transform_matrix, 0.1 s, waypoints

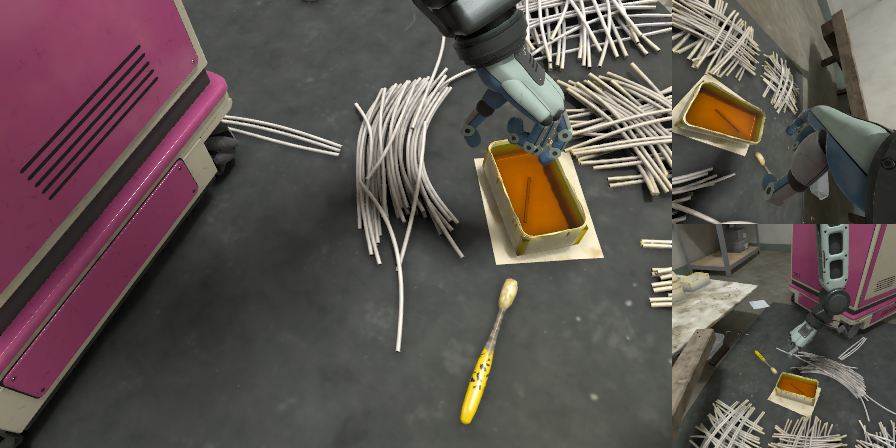R 725 298 165, -2 -35 -94, 98 17 -9, 40, tips 12 3 98, 12 76 98, 5 36 62, -8 34 56, -18 33 50. Camera 772 -73 638, -31 39 -87, 87 48 -10
matrix: -0.185 0.982 -0.024 0.725 0.922 0.165 -0.351 0.298 -0.341 -0.087 -0.936 0.165; gripper: 0.040; thumb: 0.012 0.003 0.098; index: 0.012 0.076 0.098; middle: 0.005 0.036 0.062; ring: -0.008 0.034 0.056; little: -0.018 0.033 0.050

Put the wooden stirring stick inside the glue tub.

done
